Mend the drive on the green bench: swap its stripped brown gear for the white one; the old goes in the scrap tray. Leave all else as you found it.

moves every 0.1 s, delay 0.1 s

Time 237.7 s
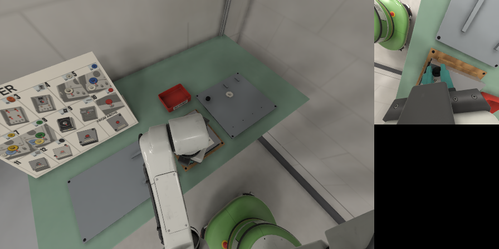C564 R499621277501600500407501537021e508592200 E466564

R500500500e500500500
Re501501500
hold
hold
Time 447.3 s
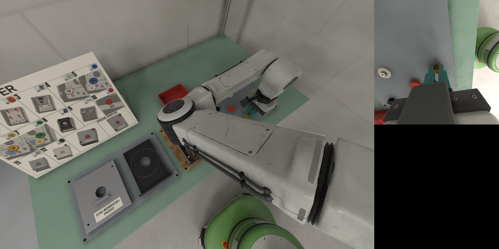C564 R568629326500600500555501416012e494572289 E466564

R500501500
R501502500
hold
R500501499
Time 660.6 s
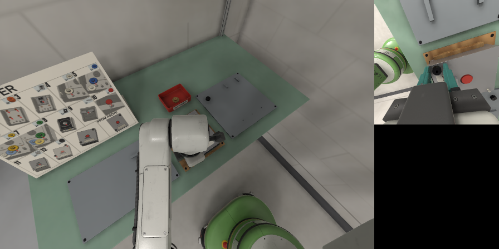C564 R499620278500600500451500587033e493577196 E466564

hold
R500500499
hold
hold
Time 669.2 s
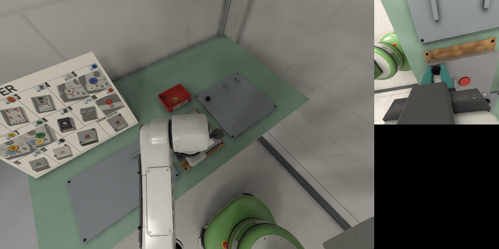C564 R499620278500600500446500584021e496580197 E466564

R500500500
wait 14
R500500500500503500500
R500500500500514500500
R500500500500526500500
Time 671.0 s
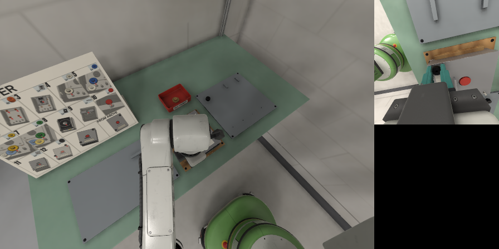C564 R499620278499600500449499586021e495580197 E466564

R500500500500531500500
R500500500500532500500
R500499500500532500500
R501499500500532500500
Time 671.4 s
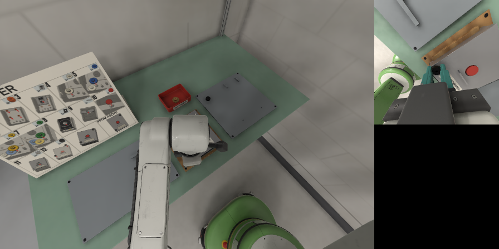C564 R500620278500600500491500600021e490573196 E466564

R501499500500532500500
R501499500500532500500
R500499500500529500500
R500499500500518500500
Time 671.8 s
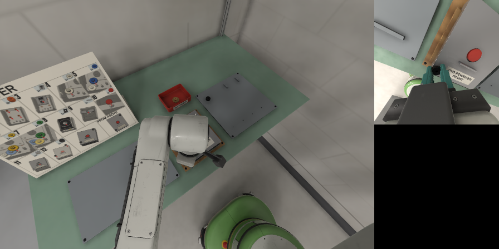C564 R500620278500600500536500593021e484565196 E466564

R500499500500507500500
hold
hold
R501499500500500500515e508512500
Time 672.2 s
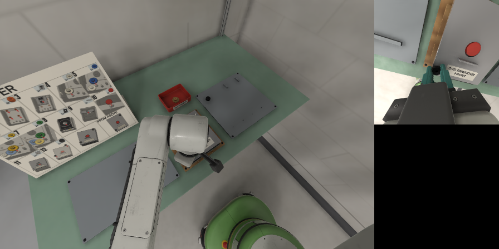C564 R500620278500600500546500589021e482562196 E466564

R501499500500500500512
hold
hold
hold
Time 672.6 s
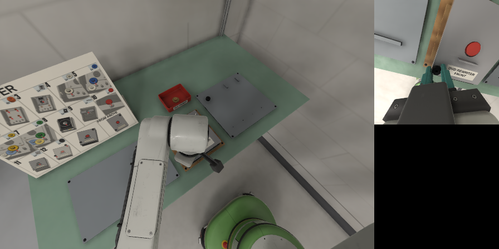C564 R500620278500600500546500589028e484565196 E466564

hold
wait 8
R499500500
R498500500499500501500
hold
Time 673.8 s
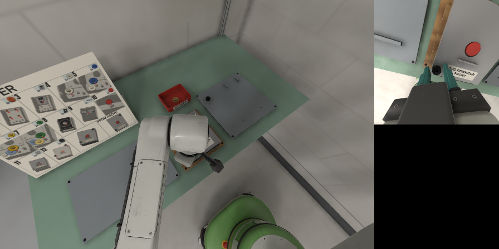C564 R500620278500600500546500589033e484565196 E466564

R500500500
hold
hold
R500500500500500500496
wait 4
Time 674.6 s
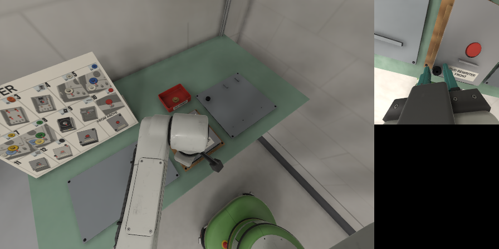C564 R499620278499600499546501589033e484565196 E466564

R500499500500500500496
hold
R500500500500500500496
hold
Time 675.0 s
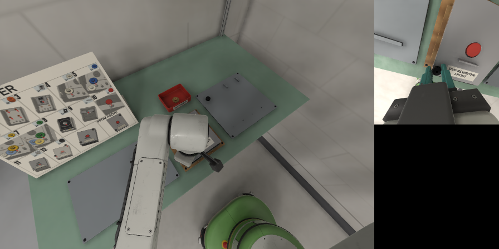C564 R499620278499600499546501589025e484565196 E466564

R500500499500500500496
hold
hold
R500500500
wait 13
R500500500500503500500
R500500500499509500500
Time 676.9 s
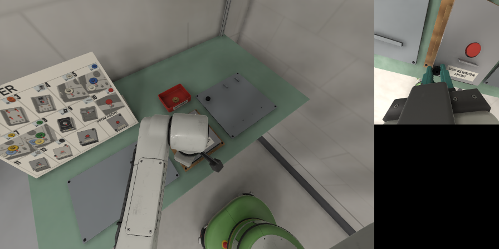C564 R499620278499600500547501588021e484565196 E466564

R500500500499514500500
R500500500500516500500
R500500500500516500500
R500500500500517500500
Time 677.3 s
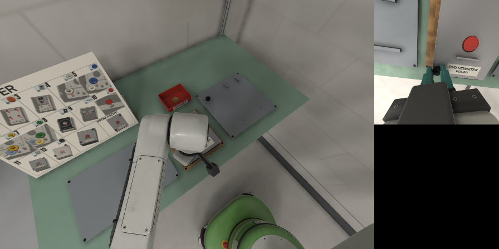C564 R500620278499600499563501578021e482563197 E466564

R501500500500516500500
R501500500500516500500
R501500500500516500500
R500500500500516500500
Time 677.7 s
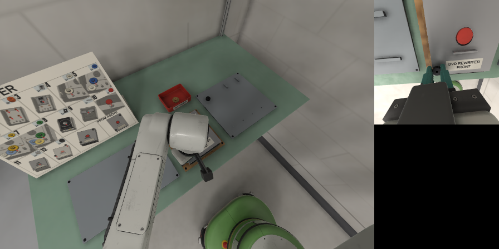C564 R500620278499600500579501561021e480559197 E466564

R500499500500516500500
R500499500500516500500
R500499500500516500500
R500499500500516500500
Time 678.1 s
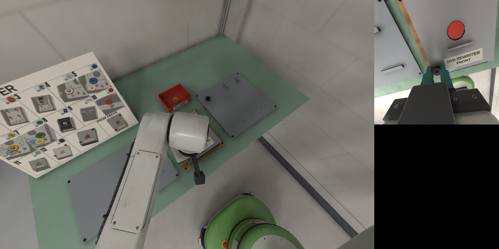C564 R500620278499600500591501541021e477555198 E466564

R500499500500516500500
R500499500500516500500
R500499500500516500500
R500499500500516500500
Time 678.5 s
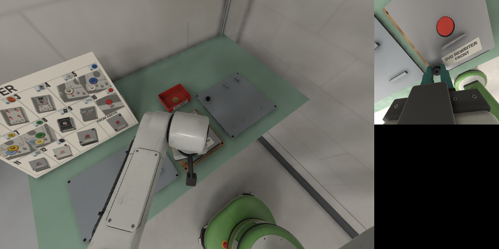C564 R500620278499600500598501519021e475551199 E466564

R500499500500513500500
hold
hold
hold
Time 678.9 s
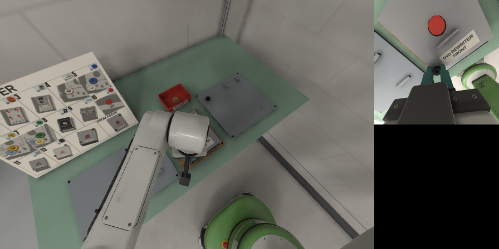C564 R500620278499600500600501504021e474549200 E466564

R500500500500500500515
R500500500500500500512
hold
hold
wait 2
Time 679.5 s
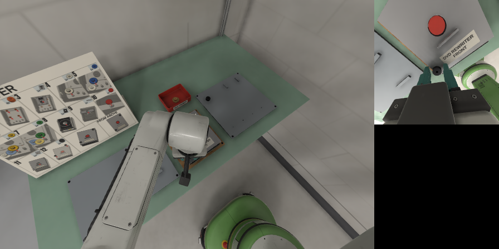C564 R500620278499600500600501504033e474549200 E466564

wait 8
R500499500500493500500
R500499500500481500500
R501500500500471500500
R501500500500468500500
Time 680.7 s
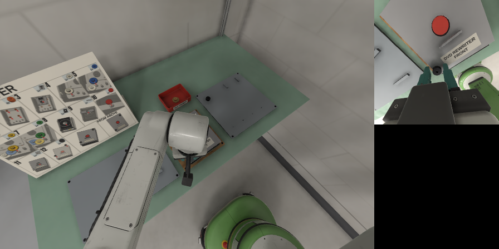C564 R500620278499600500599501516033e475551199 E466564

R500500500500468500500
R499500500500468500500
R500500500500468500500
R501500499500468500500
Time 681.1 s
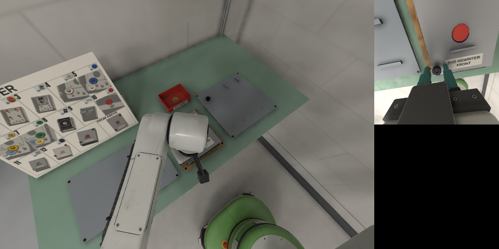C564 R500620278500600500581501559033e479559197 E466564

R501500499500468501500
R500500500500468500500
R500500501500468500500
R500499500500468500500
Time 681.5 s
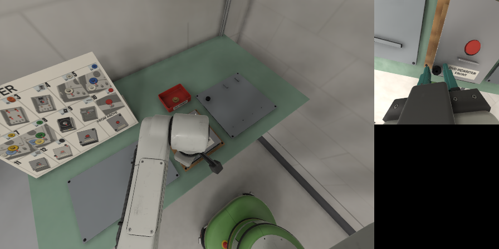C564 R500620278499600500546501589033e485567196 E466564

R500499500500468500500
R500500500500468500500
R500500500500468500500
R500500500500468501500
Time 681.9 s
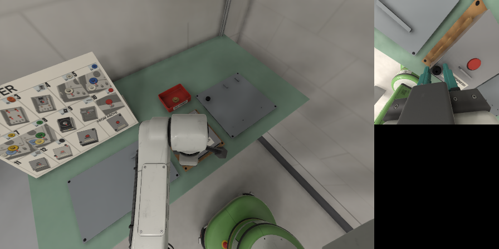C564 R499620278500600500501500600033e491575196 E466564

R500500500500469501500
R501500500500469500500
R501500500500475500500
R500499501500487500500
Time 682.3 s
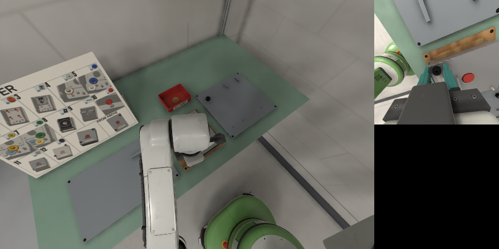C564 R499620278500600500456500590033e499584198 E466564

hold
R500500500
hold
hold
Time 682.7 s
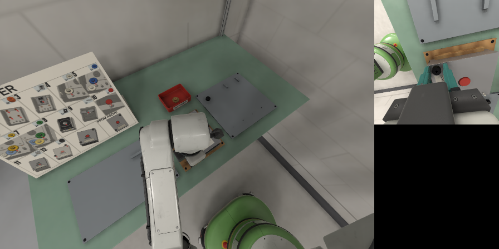C564 R499620278500600499446500584033e501586199 E466564

hold
hold
R500500500500500500496
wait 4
R501499500500500500496
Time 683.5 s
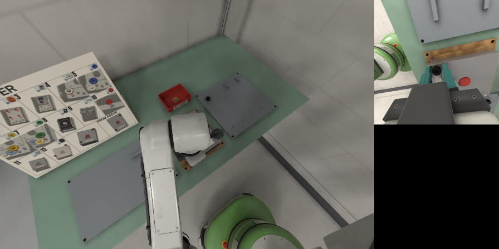C564 R499620278500600499446500584029e501586198 E466564

hold
R500500500500500500496
hold
R500500500500500500496
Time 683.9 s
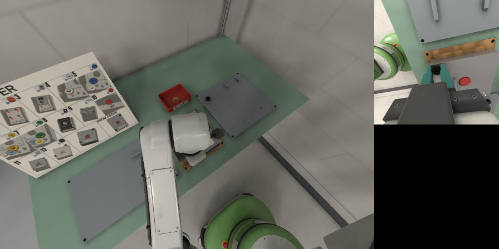C564 R499620278500600499446500584021e501586198 E466564

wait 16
R500500500500508500500
R500500500500522500500
R500500500500533500500
R500500500500537500500
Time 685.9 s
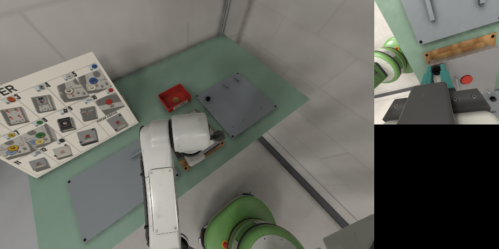C564 R499620278500600499459500591021e499584198 E466564

R500500500500538500500
R500500500500538500500
R500500500500538500500
R500500500500537500500
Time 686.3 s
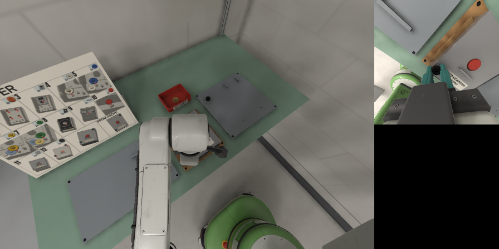C564 R500620278500600500511500599021e491574196 E466564

R501499500500537500500
R501499500500538500500
R500499500500538500500
R500499500500537500500
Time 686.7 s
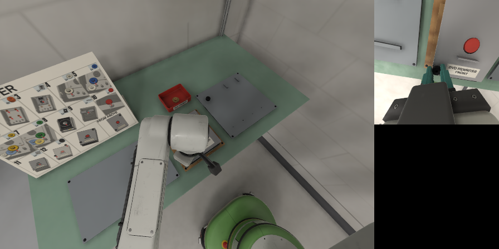C564 R500620278500600500561500579021e484565196 E466564

R500499500500537500500
R500499500500538500500
R500499500500538500500
R500499500500537501500
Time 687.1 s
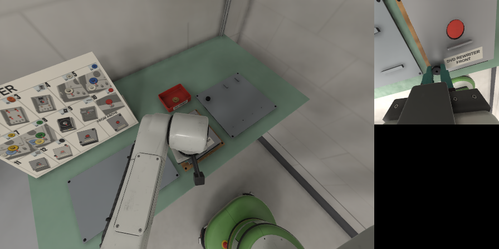C564 R500620278500600500593500536021e478556197 E466564

R500499500500537501500
R500499500500537500500
R500499500500530500500
R501499500500515500500
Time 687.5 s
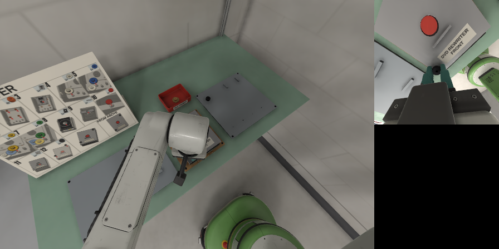C564 R500620277499600500599501483021e473548200 E466564

hold
hold
R500500500500500500515
R500500500500500500512
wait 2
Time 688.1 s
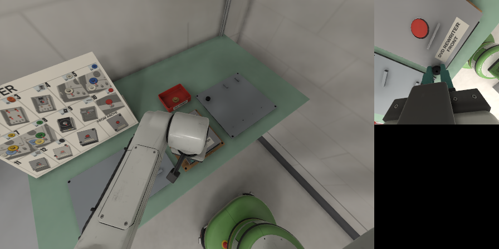C564 R500620277499600500595501470021e472545200 E466564

hold
hold
hold
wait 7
R500499500500493500500
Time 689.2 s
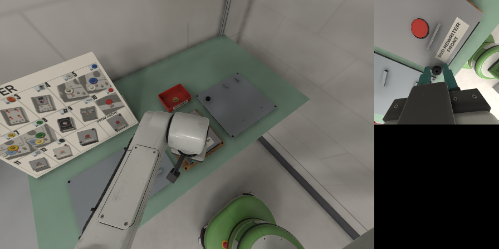C564 R500620277499600500595501470033e472546200 E466564

R500499500500481500500
R501500500500471500500
R501500500500468500500
R500500500500468500500
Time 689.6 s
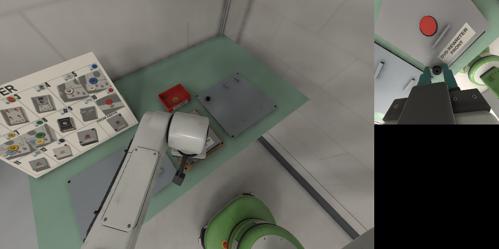C564 R500620277499600500600501493033e474549199 E466564

R500500500500468500500
R500500500500468500500
R500499500500468500500
R500500500500468500500
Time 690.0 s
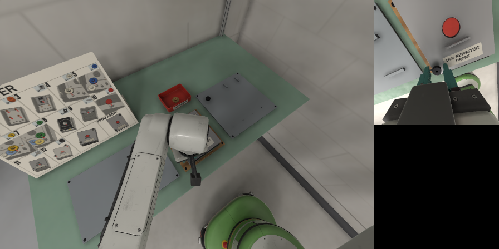C564 R500620278499600500592501539033e479557197 E466564

R500500500500475500500
R500500500500487500500
hold
R500500500
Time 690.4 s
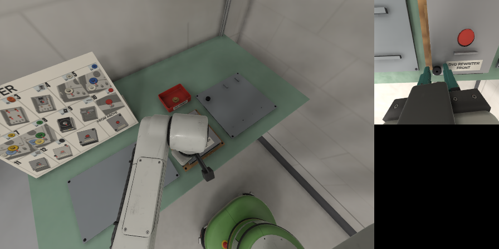C564 R500620278499600500574500568033e483563196 E466564

hold
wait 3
R501500500500500500496
hold
hold
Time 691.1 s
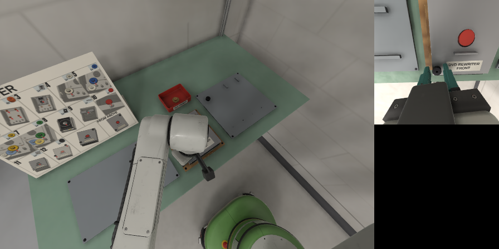C564 R500620278499600500573500568033e483563196 E466564

R500499500500500500496
hold
R500499500500500501496
R500500500
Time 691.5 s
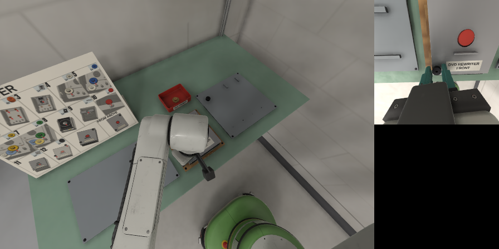C564 R500620278499600500573500568022e483563196 E466564

R500500500500500500496
hold
hold
hold
R500500500500500500496
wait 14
R500500500500507500500
